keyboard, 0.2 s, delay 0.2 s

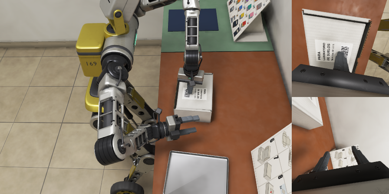R 120 1070 809, 97 11 23, 11 -99 0, 70. L 125 1122 1047, -1 100 0, -97 -1 26, 0. Base. Camera 1221, -6 74 67, 100 7 0

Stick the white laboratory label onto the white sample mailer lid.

L> a2 f2 w1
